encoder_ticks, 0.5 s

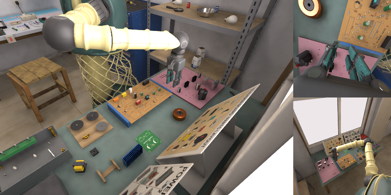R joints 122 74 50 115 94 79 -19, 619 -452 99, -1 0 -100, -84 54 1, 33. Torso joints 579. Base. Camera 644 -1177 629, -18 71 -68, 97 24 0
3435,2888,2620,3362,3118,2946,1831,33,579,0,0,2048

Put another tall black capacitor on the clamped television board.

3393,2826,2614,3322,3123,2886,1844,33,579,0,0,2048
